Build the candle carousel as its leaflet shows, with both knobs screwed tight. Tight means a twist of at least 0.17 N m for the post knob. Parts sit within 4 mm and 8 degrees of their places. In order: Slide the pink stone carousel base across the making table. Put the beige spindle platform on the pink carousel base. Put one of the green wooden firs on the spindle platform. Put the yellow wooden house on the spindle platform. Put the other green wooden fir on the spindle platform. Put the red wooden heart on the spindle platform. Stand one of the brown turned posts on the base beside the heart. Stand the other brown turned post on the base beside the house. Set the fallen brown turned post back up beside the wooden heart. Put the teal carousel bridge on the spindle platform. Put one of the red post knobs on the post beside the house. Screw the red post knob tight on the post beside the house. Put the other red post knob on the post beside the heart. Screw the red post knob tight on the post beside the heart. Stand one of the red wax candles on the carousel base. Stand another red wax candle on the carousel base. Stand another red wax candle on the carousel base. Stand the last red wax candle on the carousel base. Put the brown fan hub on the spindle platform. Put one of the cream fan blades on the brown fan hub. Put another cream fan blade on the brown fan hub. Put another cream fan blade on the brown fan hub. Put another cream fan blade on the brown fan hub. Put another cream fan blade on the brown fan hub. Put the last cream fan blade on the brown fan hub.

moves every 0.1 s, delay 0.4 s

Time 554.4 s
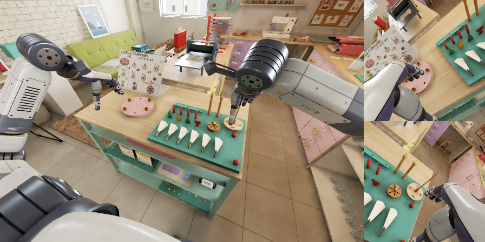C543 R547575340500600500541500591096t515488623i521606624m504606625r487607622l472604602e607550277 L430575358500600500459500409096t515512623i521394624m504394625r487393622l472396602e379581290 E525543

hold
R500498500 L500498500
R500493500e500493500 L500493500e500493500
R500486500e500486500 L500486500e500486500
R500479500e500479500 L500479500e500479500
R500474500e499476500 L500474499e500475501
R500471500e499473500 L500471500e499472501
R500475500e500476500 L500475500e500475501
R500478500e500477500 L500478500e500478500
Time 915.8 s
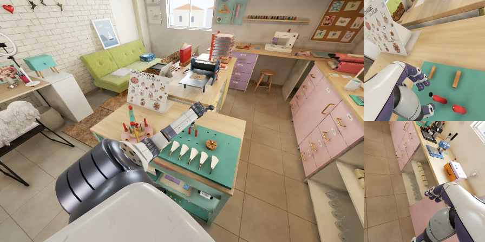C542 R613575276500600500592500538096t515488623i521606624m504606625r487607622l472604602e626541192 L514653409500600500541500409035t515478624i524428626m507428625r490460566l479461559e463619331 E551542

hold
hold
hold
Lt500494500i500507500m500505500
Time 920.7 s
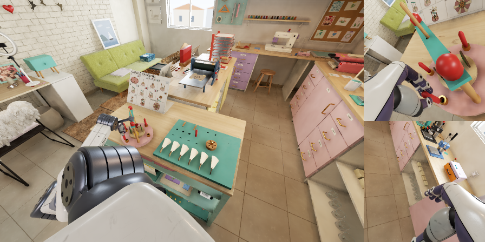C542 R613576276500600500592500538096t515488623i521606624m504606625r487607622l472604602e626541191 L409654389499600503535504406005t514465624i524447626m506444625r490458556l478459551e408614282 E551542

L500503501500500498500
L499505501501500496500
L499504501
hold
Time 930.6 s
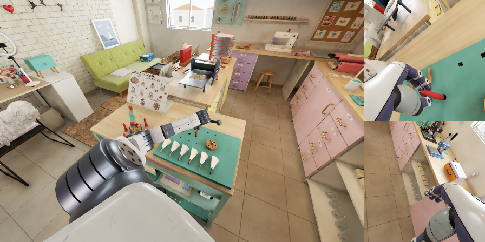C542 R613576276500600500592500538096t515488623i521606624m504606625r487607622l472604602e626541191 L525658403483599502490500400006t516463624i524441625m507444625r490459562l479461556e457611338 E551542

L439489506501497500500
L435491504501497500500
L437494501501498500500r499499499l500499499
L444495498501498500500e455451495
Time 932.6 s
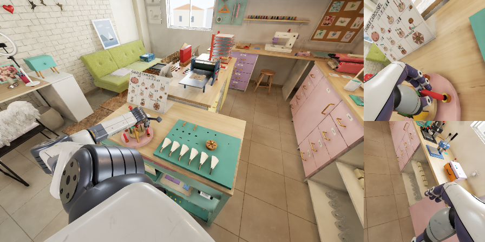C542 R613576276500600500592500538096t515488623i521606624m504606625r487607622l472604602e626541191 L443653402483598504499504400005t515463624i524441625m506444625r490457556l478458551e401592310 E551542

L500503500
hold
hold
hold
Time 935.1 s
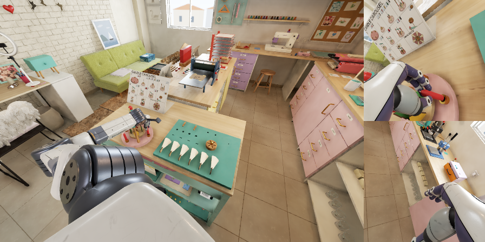C542 R613576276500600500592500538096t515488623i521606624m504606625r487607622l472604602e626541191 L443655402486599505500506400005t515463624i524441625m506445625r490457556l478458551e402594308 E551542

L500506501
L500506501
L500506500
L500506500
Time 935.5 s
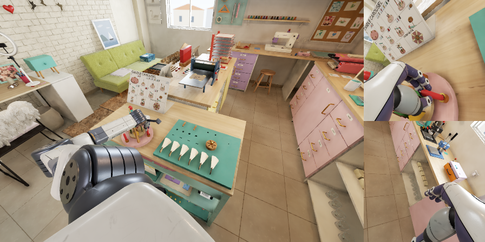C542 R613576276500600500592500538096t515488623i521606624m504606625r487607622l472604602e626541191 L443656402485599505500505400005t515463624i524441625m506445625r490457556l478458551e402594308 E551542

L499504500
L500502500
hold
hold
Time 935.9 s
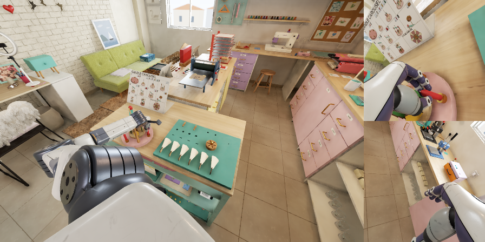C542 R613576276500600500592500538096t515488623i521606624m504606625r487607622l472604602e626541191 L443659402486599505500506400005t515463624i524441625m506445625r490457556l478458551e403595308 E551542

Lt500496499i499503499m500502499
Lt501500500i500501500m500500501
Lt500502500i500498500m500498500
Lt500504500i500496500m500496500
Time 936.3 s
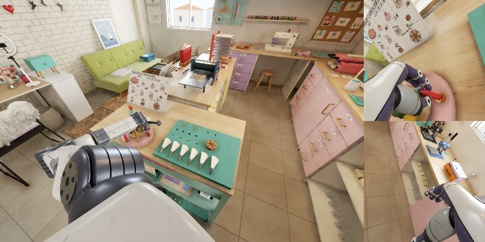C542 R613576276500600500592500538096t515488623i521606624m504606625r487607622l472604602e626541192 L443660402486599506500506400005t515463624i524441625m506445625r490457556l478458551e403596308 E551542

Lt500511500i500489500m500487500r500501502l500501501
Lt500513500i500487500m500484500r500503503l501502505
Lt500509500i500493500m500490500r500502506l500501503
Lr500501504l501502505
Lr500500503l500500503
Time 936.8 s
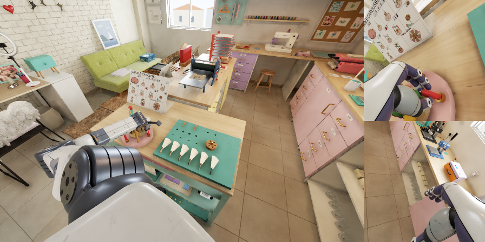C542 R613576276500600500592500538096t515488623i521606624m504606625r487607622l472604602e626541191 L443660402485599505500505400012t515466624i524438625m506441625r490457556l478458551e403596308 E551542

Lr500500502l500500503
Lr500500502l500500502
Lr500500502
L500494500r500500502
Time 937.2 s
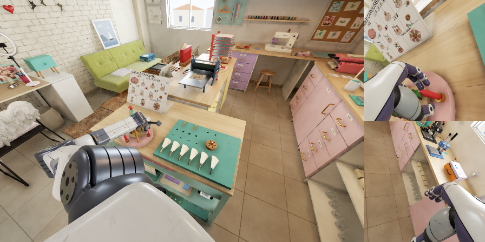C542 R613576276500600500592500538096t515488623i521606624m504606625r487607622l472604602e626541191 L443660402485599505500505400034t515477624i524428625m506429625r490460562l478460556e403596308 E551542

L500482500r500500502l501500501
L505477501
L514480501l500501501
L528487502499501498500e506495516
L542494501499502497500e511497522
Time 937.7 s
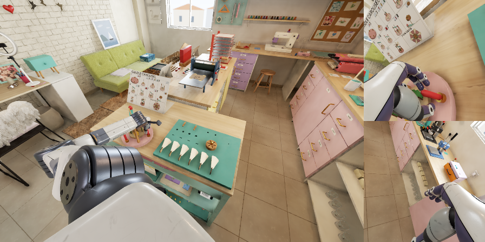C542 R613576276500600500592500538096t515488623i521606624m504606625r487607622l472604602e626541191 L443658402485599506500506400034t515478624i524428625m506429625r490460565l478460559e403595308 E551542

L555500497498503496500e516501525
L564503492498503495500e521505526
L569504488498503495500
L570507485498503496500
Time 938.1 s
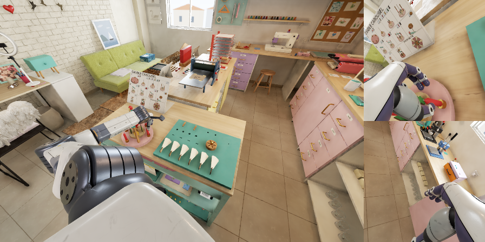C542 R613576276500600500592500538096t515488623i521606624m504606625r487607622l472604602e626541192 L450651403487599505499505400034t515478624i524428625m506429625r490460566l478461560e403593311 E551542

L569508483498503496500
L569508481498503495500
L569506480498503496500
L570504480498502497500
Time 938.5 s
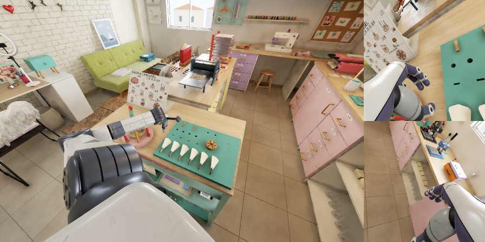C542 R613576276500600500592500538096t515488623i521606624m504606625r487607622l472604602e626541191 L476653399493600503495503400034t515478624i524428625m506429625r490460566l478461560e411595321 E551542

L570503480499501498500
L570504481499501498500
L569504483
L568503486
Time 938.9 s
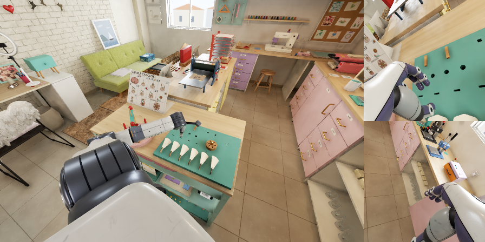C542 R613576276500600500592500538096t515488623i521606624m504606625r487607622l472604602e626541191 L504656392498600501492501400034t515478624i524428625m506429625r490460566l478461560e426605328 E551542

L560501488
L545501492
L526500495
L510500498
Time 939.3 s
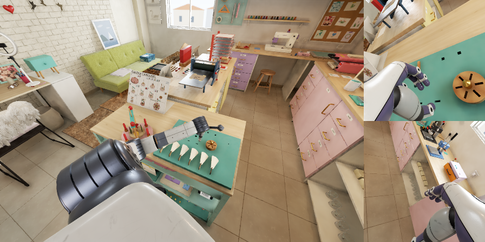C542 R613576276500600500592500538096t515488623i521606624m504606625r487607622l472604602e626541191 L532657385500600499491499400034t515478624i524428625m506429625r490460566l478461560e449617330 E551542

hold
hold
hold
L500510499t500503500i500497500m500497500
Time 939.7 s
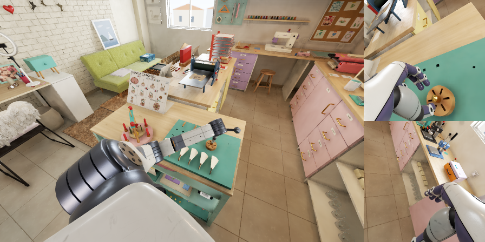C542 R613576276500600500592500538096t515488623i521606624m504606625r487607622l472604602e625541192 L548657382500600499491499400034t515478624i524428625m506429625r490460566l478461560e467621329 E551542

L500520498e497503497
L500525497
L501520500
L501512500
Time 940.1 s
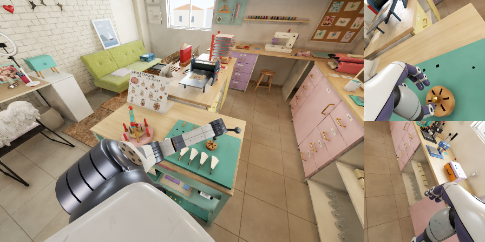C542 R613576276500600500592500538096t515488623i521606624m504606625r487607622l472604602e626541191 L549657382500600500491500400034t515478624i524428625m506428625r490460566l478461560e468621329 E551542

L500505500
hold
hold
Lt500494500i500504500m500505500
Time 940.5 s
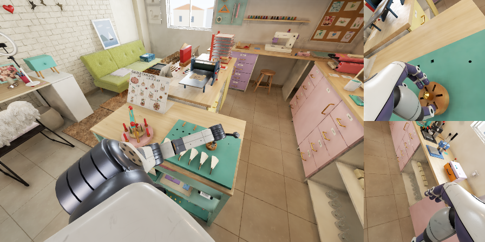C542 R613576276500600500592500538096t515488623i521606624m504606625r487607622l472604602e626541191 L549666381500600499491499400040t515480624i524425625m506426625r490460566l478461560e468622328 E551542

hold
Lt500495500i500504500m500505500
Lt500496500i500504500m500505500
Lt500496500i500504500m500505500
Lt500496500i500504500m500505500
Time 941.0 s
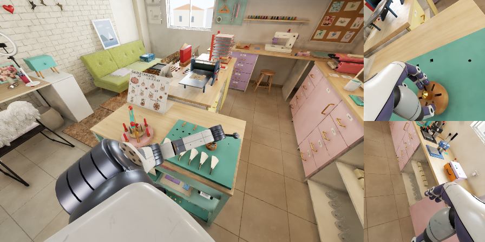C542 R613576276500600500592500538096t515488623i521606624m504606625r487607622l472604602e626541191 L549666381500600500491500400035t515477624i524428625m506428625r490460566l478461560e468623327 E551542

Lt500496500i500504500m500505500
Lt500496500i500504500m500505500
Lt500496500i500504500m500505500
Lt500496500i500504500m500505500
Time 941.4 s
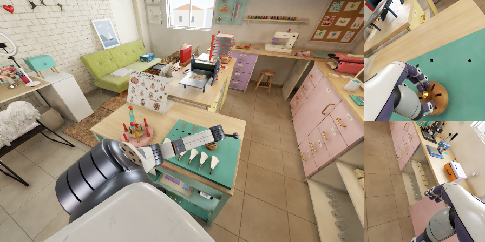C542 R613576276500600500592500538096t515488623i521606624m504606625r487607622l472604602e626541191 L549666381500600500491500400023t515472624i524433625m506435625r490460566l478461560e468623327 E551542

Lt500496500i500504500m500504500
Lt500501500i500505500m500500499
Li500505500m500500499
Lt500492498i499502499m500505498r500500499l501500499
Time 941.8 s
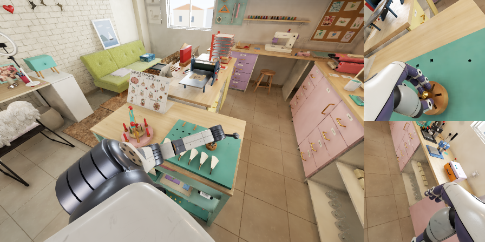C542 R613576276500600500592500538096t515488623i521606624m504606625r487607622l472604602e626541191 L549666381500600500491500400014t515468624i524438625m506441626r490460566l478461560e468623327 E551542

Lt501483495i498504498m500509497r500500497l501500497
L500498500
L499494500r500500497l501500497
L493489502t500487496i499505498m499509496r500500497l501499497
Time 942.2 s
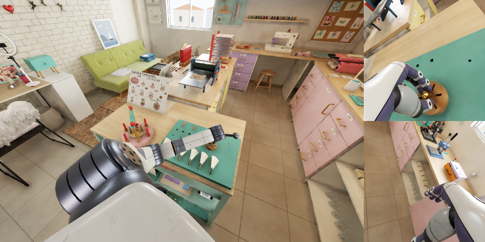C542 R613576276500600500592500538096t515488623i521606624m504606625r487607622l472604602e626541191 L549666381500600500491500400011t515468625i524443625m506441625r490460566l478461560e468623327 E551542

L486485505r500500497
L476483509r500500497l500500498
L468480512r500499497l500500498
L458477515501498500500
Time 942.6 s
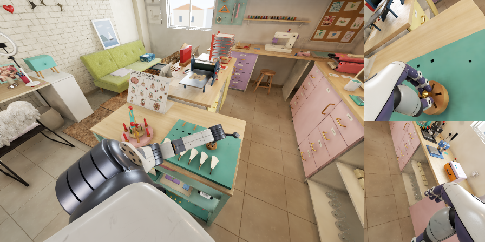C542 R613576276500600500592500538096t515488623i521606624m504606625r487607622l472604602e626541191 L548665381500600500491500400008t516465624i523442625m506442626r490460562l479461556e468622327 E551542

L450474517501496500500e457482509
L445471518501496500500i500504498r499499498l500499499
L442469519500496500500
L441469518500496500500l500499499
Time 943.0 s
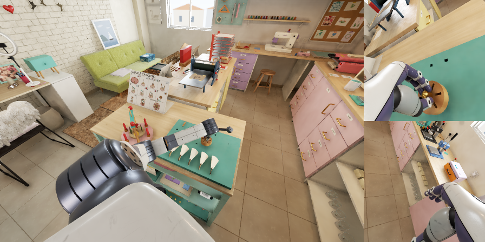C542 R613576276500600500592500538096t515488623i521606624m504606625r487607622l472604602e626541191 L538658385500600500491500400008t516465624i523443625m506442626r490460559l479460553e460620330 E551542

L442471516501496500500r500499499l500499499
L443472515501496500500i499503499
L443471514500496501500t499487496r500498499
L443469514500496501500
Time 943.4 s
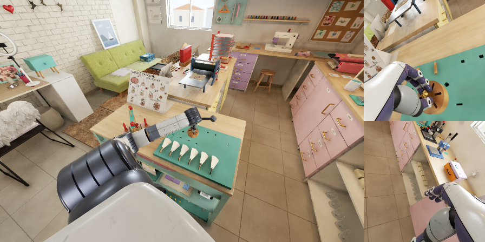C542 R613576276500600500592500538096t515488623i521606624m504606625r487607622l472604602e626541191 L515646392501600501497501400007t516465624i524443624m506442626r490459557l478459552e441611332 E551542

L442468514501496501500
L442469513501496500500t499486495i499504499m500509495
L440469513501495500500t500484494i499505499m500510495
L440470512501495500500t500482493i499506498m500511494
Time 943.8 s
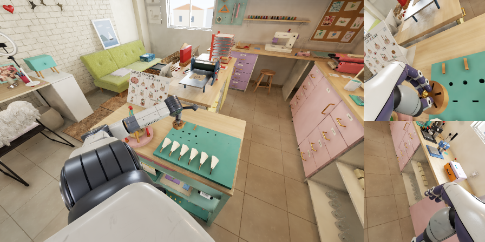C542 R613576276500600500592500538096t515488623i521606624m504606625r487607622l472604602e626541191 L492634398500600502502502400007t516465624i524443624m506442626r490457556l478459551e423600330 E551542

L441469512501496501500t500482493m499512494
L441471512
L440473512500498501500
L438475511
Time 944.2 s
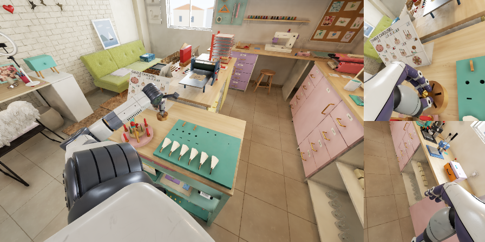C542 R613576276500600500592500538096t515488623i521606624m504606625r487607622l472604602e626541191 L468621403501600503508503400007t516464624i523443625m506442625r490457556l478459551e413596323 E551542

L436475511e492494494
L437479510e493492496
L442483510e495492499
L455490509e497494501
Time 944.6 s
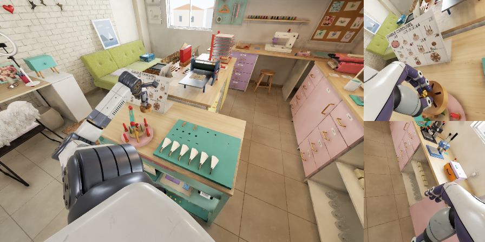C542 R613576276500600500592500538096t515488623i521606624m504606625r487607622l472604602e626541191 L444610408500600504511504401006t516464624i524443624m505442625r490457556l478459551e409597317 E551542

L470494507
L486497504
L495499501t498486495i499504498
Lt498489496i499503499m501510495
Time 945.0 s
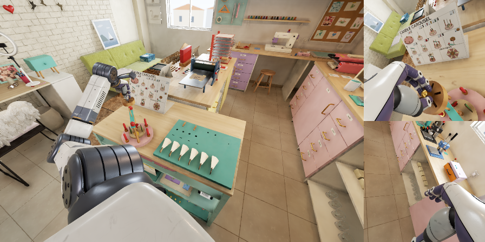C542 R613576276500600500592500538096t515488623i521606624m504606625r487607622l472604602e626541191 L420603412500600504512504401006t516464624i524443624m505442625r490457556l478459551e406595315 E551542

hold
hold
L508503495500502501500
L515507490500505501500
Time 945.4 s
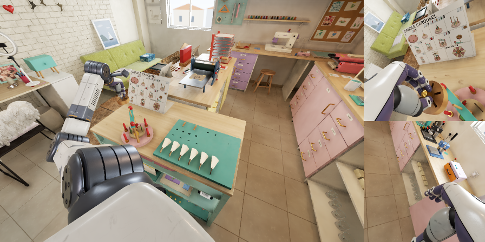C542 R613576276500600500592500538096t515488623i521606624m504606625r487607622l472604602e626541191 L414602413500600504512504401006t515464624i524443624m505442625r490457556l478459551e406593316 E551542

L519511487500506501500
L517512488500505501500
L511513493499503501500
L504513497
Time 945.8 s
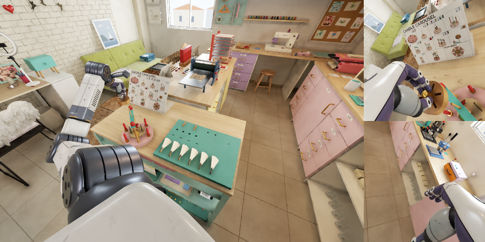C542 R613576276500600500592500538096t515488623i521606624m504606625r487607622l472604602e626541191 L416602412499600504510504401007t515465624i524443624m506442625r490457556l478459551e406594315 E551542

hold
L500503500
hold
hold
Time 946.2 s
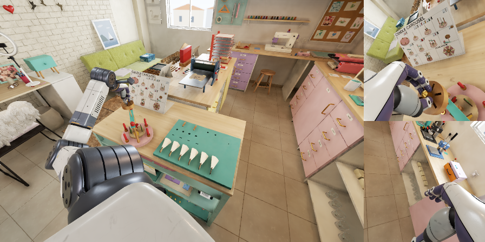C542 R613576276500600500592500538096t515488623i521606624m504606625r487607622l472604602e626541192 L422607408498600503504504400007t515465624i524443624m506442625r490457556l478459551e406598312 E551542

L500500501
L499500501501501500500
L499501502
L499504501
L500505500
L500506499
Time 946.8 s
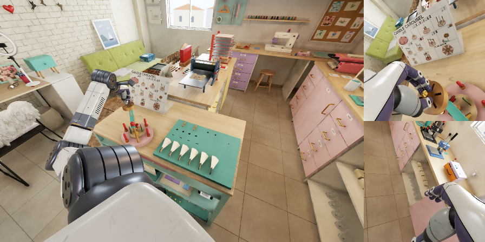C542 R613576276500600500592500538096t515488623i521606624m504606625r487607622l472604602e626541192 L422609408498600503504503400007t515465624i524443624m506442625r490457556l478459551e406598311 E551542

L500505499
L500506499
L500505500
L500505500
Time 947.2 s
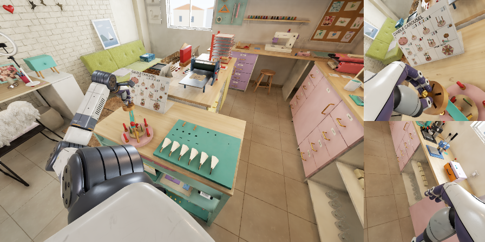C542 R613576276500600500592500538096t515488623i521606624m504606625r487607622l472604602e626541191 L421610408498600504503504400007t515465624i524443624m506442625r490457556l478459551e406599310 E551542

L500505500t498488496i500502499
L500506500
L500506500
L500505500
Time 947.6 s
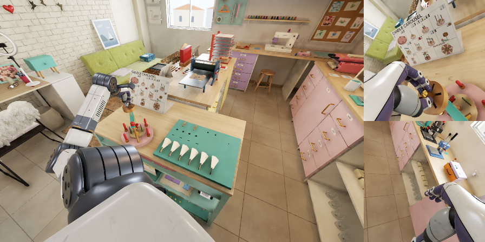C542 R613576276500600500592500538096t515488623i521606624m504606625r487607622l472604602e626541191 L422612408498600504503504400007t515465624i524443624m506442625r490457556l478459551e406600309 E551542

L500504500
hold
L500500500t498487496i499502500m500512494
hold
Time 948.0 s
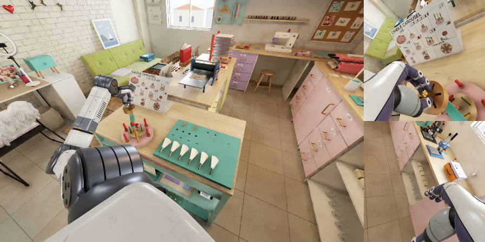C542 R613576276500600500592500538096t515488623i521606624m504606625r487607622l472604602e626541191 L421615408498600504503504400007t515465624i524443624m506442625r490457556l478459551e407601309 E551542

Lt498486495m499512494
Lt499485495
hold
hold
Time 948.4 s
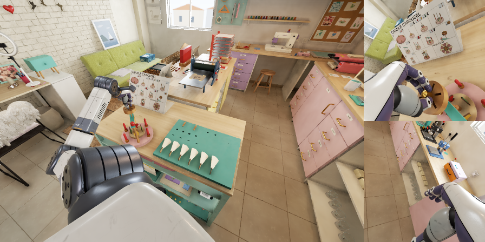C542 R613576276500600500592500538096t515488623i521606624m504606625r487607622l472604602e626541192 L421615408498600504503504400007t515465624i524443624m506442625r490457556l478459551e407601309 E551542

Lt500490497m500508496
Lt500497499i500501500m500503499
Lt500501500i500499500m500499500
Lt500503500i500496500m500497500
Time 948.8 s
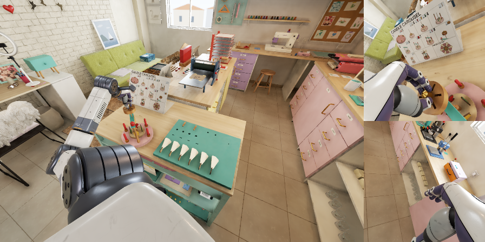C542 R613576276500600500592500538096t515488623i521606624m504606625r487607622l472604602e626541192 L422615408498600504503504400007t514465624i524443625m506442625r490457556l478459551e407601309 E551542

Lt500505500i500494500m500494500
Lt500516500i500483500m500483500r500501502l500501504
Lt500513500i500487500m500486500r500502506l500501503
Lt500508500m500492500r500501504l501502506
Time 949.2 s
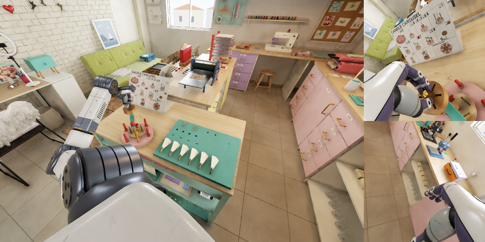C542 R613576276500600500592500538096t515488623i521606624m504606625r487607622l472604602e626541192 L422615408498600504503504400009t515466624i524442625m506441625r490457556l478459551e407601309 E551542

Lr500502506l501501504
Lr500501505l500500503
Lr500502503l500500502
Lr500500502
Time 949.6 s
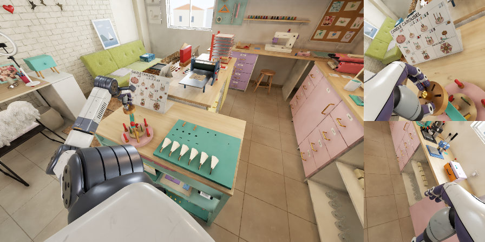C542 R613576276500600500592500538096t515488623i521606624m504606625r487607622l472604602e626541191 L422615408498600504503504400037t515479624i524428625m506427625r490458558l478459554e407601309 E551542

L500498500
L500490500l501500501
L502482499500502499500
L507478495500508499500
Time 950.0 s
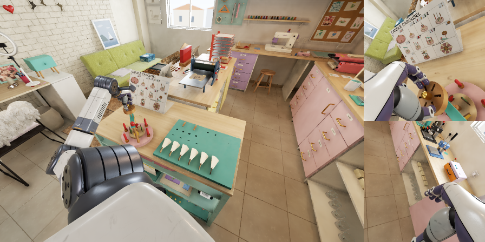C542 R613576276500600500592500538096t515488623i521606624m504606625r487607622l472604602e626541191 L422615408498600504503504400040t514481624i524426625m506425625r490460565l478461559e407601309 E551542

L513481490499516500500
L519487483499526500500
L524495477499534499500
L526505472499538499500
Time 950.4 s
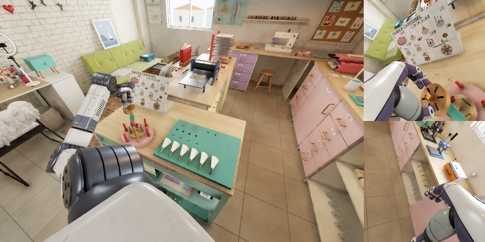C542 R613576276500600500592500538096t515488623i521606624m504606625r487607622l472604602e626541191 L422611408499600504501504400040t514481624i524426625m506425625r490460566l479461560e407600310 E551542

L528514469499539499500
L529525466499539499500
L530534465498539499500
L529542466498538500500
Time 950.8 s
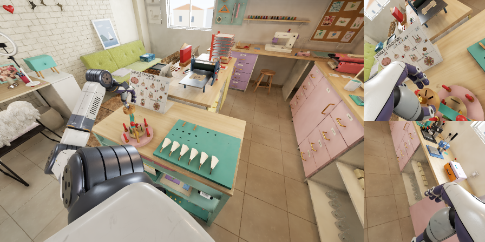C542 R613576276500600500592500538096t515488623i521606624m504606625r487607622l472604602e626541191 L430606401500600504464503407040t514481624i524426625m506425625r490460566l479461560e406600309 E551542

L530547467498538500500
L529551469498537500500
L529553472498537500500
L529554478498537500500
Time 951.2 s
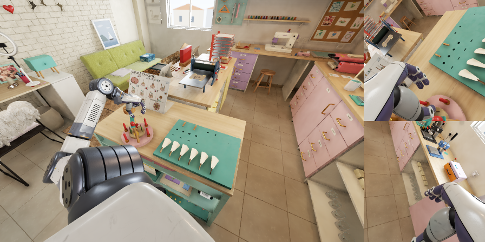C542 R613576276500600500592500538096t515488623i521606624m504606625r487607622l472604602e626541192 L442617387502600502421502439040t514481624i524426625m506425625r490460566l479461560e406604304 E551542

L531554482499537500500
L531550489499536500500
L530545493499534501500
L524534498500525500500
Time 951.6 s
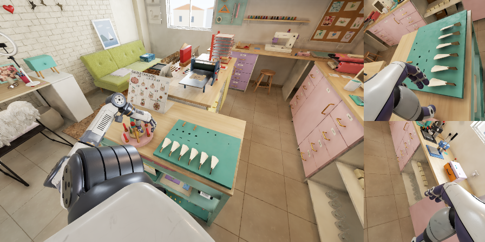C542 R613576276500600500592500538096t515488623i521606624m504606625r487607622l472604602e626541192 L454637376501600499401501486040t514481624i524426625m506425625r490460566l479461560e408608301 E551542

L517524500500515500500
L509512500500507500500
hold
hold
